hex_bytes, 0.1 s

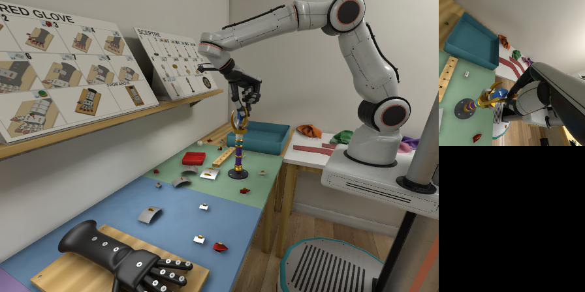R 111 193 855, 18 98 -12, 77 -7 63, 0, tips 21 53 176, 23 76 178, 9 63 89, -14 60 80, -31 60 72. Base. Camera 1281, 0 37 93, 100 0 0

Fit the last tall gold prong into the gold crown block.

8097FB81B800800800FFF800800800800800800800800800800800800800800800800800800
